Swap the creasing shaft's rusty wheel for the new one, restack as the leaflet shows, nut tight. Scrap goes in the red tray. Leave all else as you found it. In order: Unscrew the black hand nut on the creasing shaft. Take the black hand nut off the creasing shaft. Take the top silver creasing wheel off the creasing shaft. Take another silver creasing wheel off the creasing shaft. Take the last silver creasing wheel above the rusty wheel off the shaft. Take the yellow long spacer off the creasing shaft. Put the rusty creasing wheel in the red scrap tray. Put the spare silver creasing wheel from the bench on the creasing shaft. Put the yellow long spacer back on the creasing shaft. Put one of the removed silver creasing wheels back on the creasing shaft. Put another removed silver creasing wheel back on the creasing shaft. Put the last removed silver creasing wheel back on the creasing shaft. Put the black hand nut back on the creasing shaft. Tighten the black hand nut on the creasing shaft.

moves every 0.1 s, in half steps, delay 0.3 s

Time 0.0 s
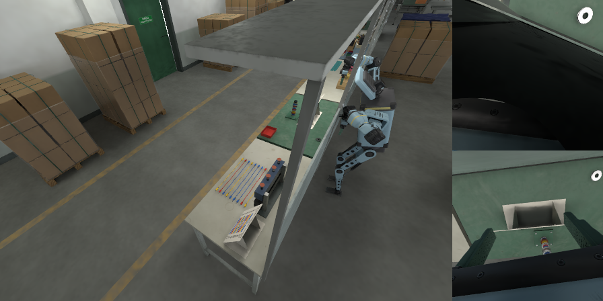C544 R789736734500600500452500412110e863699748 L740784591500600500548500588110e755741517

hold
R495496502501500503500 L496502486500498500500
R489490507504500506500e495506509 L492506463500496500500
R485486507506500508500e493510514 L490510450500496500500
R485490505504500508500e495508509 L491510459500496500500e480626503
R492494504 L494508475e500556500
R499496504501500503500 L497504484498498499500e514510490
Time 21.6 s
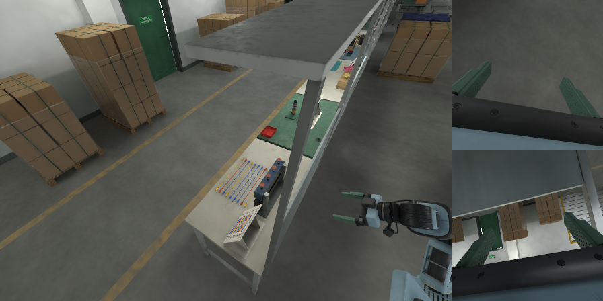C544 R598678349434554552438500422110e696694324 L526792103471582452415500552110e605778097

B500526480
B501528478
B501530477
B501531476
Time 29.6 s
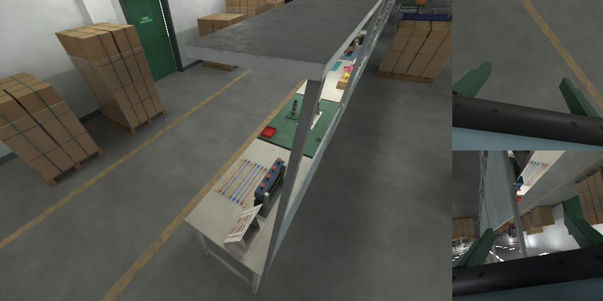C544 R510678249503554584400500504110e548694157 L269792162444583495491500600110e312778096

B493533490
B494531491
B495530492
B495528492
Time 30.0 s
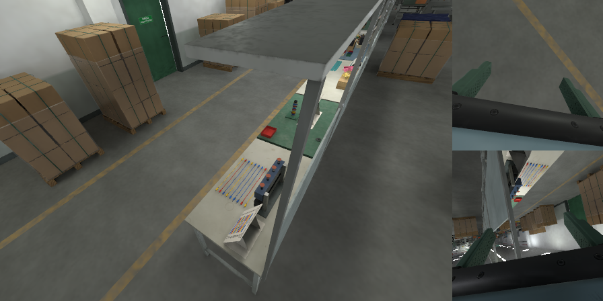C544 R498678246506554584400500507110e534695151 L255792165444583497494500600110e295778097

B495526492
B496524493
B496521494
B496519494
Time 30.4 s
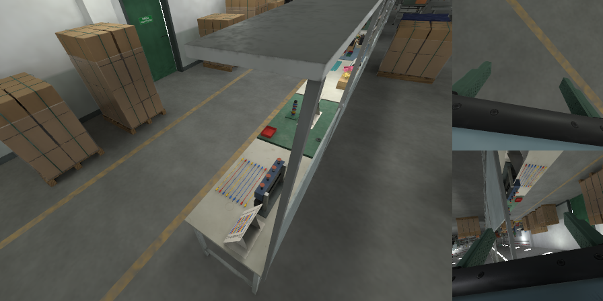C544 R489678243508554584400500509110e522694147 L243793168444583498497500600110e282778099

B497517495
B497515496
B498512497
B498509497
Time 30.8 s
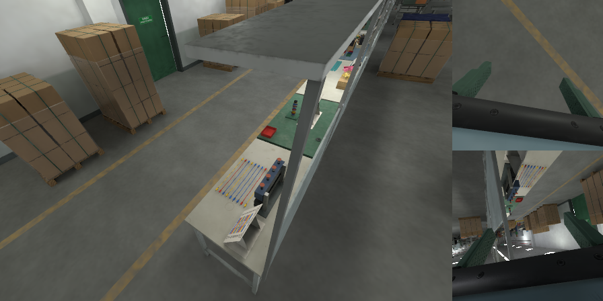C544 R482678240509554584401500511110e514694145 L236792171444583499499500600110e273778101

B499507498
B499504499
hold
B500501499
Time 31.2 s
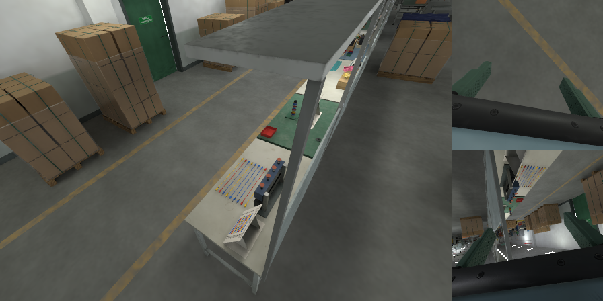C544 R479678239510554583401500512110e510694144 L231792172444583500499500600110e269778102

B500503498
B501505498
B501506497
B501508496
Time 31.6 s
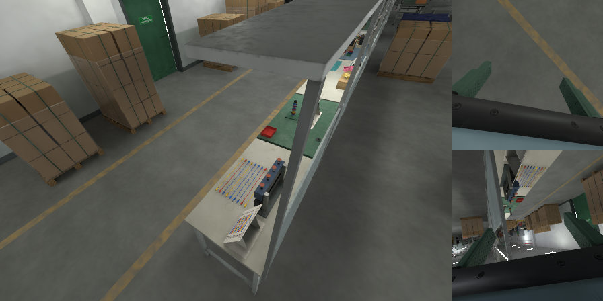C544 R479678239510554583401500512110e509694143 L231792172443582500500500600110e268778102

B501510495
B502511494
B502513493
B502515492
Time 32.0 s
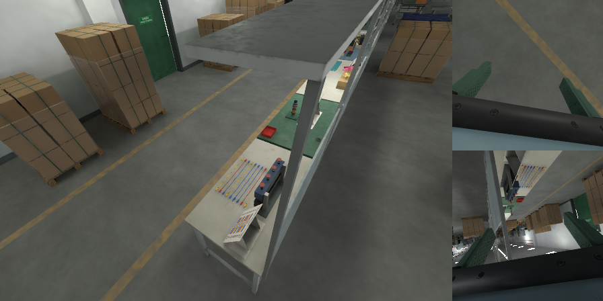C544 R477678239511554583401500513110e506694143 L228792175443582500501500600110e264778104

B503517491
B503518491
B503520490
B503521489
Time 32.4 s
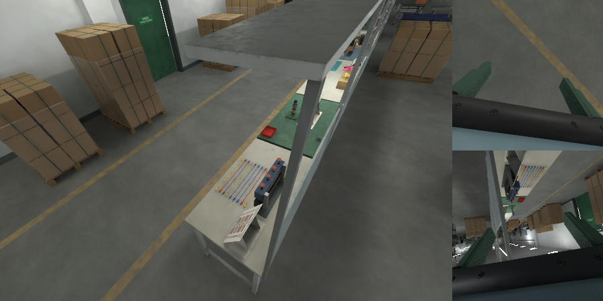C544 R473678239513554583401500515110e500694142 L223792181443582502503500600110e258778109

B504523488
B504524487
B504526487
B504527486
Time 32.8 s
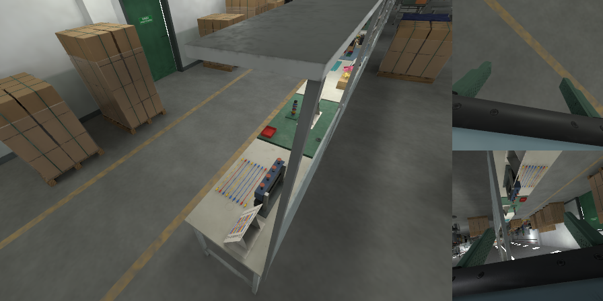C544 R468678239516554583402500519110e492694142 L216792189444582503506500600110e249778117

B505528485
B505530484
B505531484
B505532484
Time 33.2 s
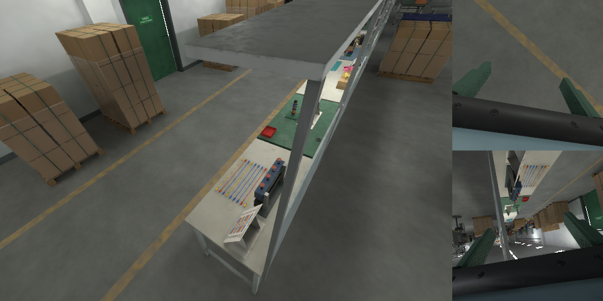C544 R461678240519554582403500523110e481694141 L208792200444582506511500599110e237778126

B505533483
B506534482
B506535481
B506537481
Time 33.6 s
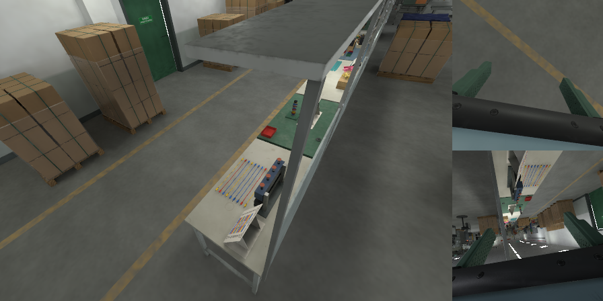C544 R453678241523554581404500528110e468694141 L198792213444582509515500599110e224778138

B506537481
B506538481
B507538480
B507539479
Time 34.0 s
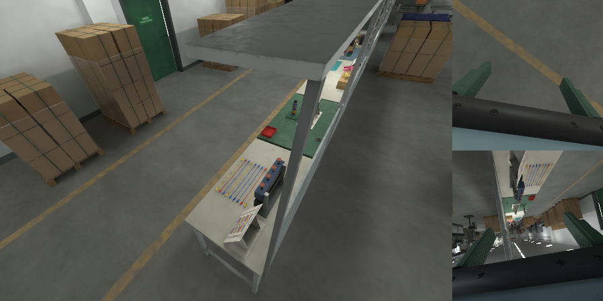C544 R445678242528554579406500533110e454695142 L189792230445583512521500598110e210778153

B507540479
B506540479
B506541479
B507541479
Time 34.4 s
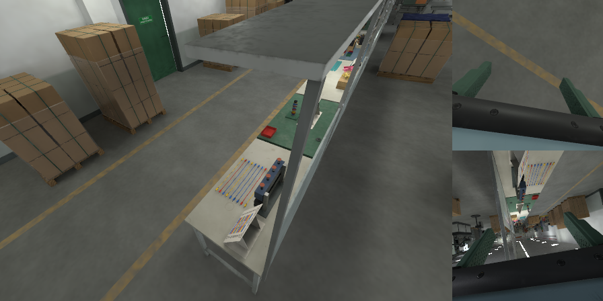C544 R436678244533554577408500539110e439695144 L179792248446582515527500596110e195778170

B507541479
B507541478
B507541478
B507541478
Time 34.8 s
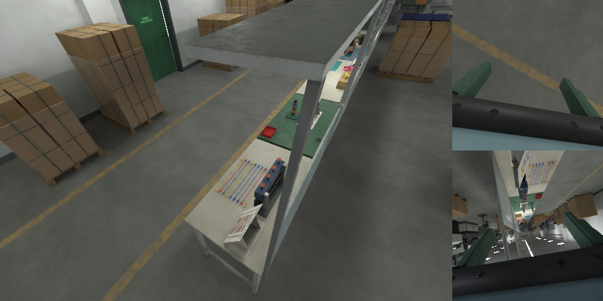C544 R426678247538554575410500544110e422694146 L170792266447583519533500594110e181778188

B507542479
B507542479
B507541479
B507540479
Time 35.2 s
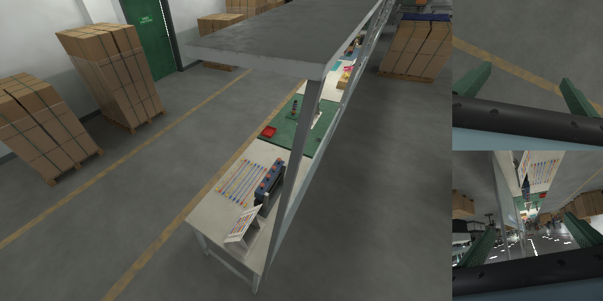C544 R417678250542554573413500550110e410694149 L163792284448582522538500592110e172778203

B507540479
B507540479
B506539479
B506539480
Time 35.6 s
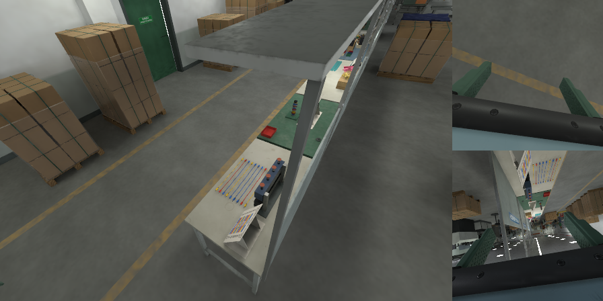C544 R407678255547554570417500556110e391694155 L156792307449582525545500589110e157778228

B506538480
B506537481
B506536481
B506536481
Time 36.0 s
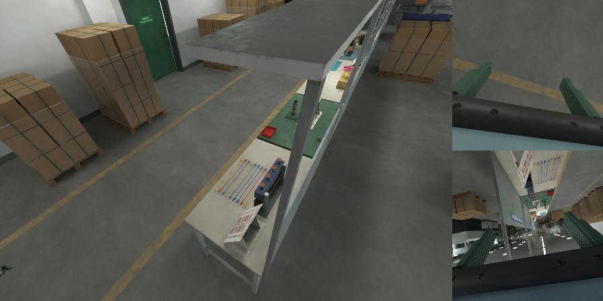C544 R398678259551554567420500561110e376694161 L151792326451583528550500586110e148778247

B506535482
B506534483
B505532483
B505531483
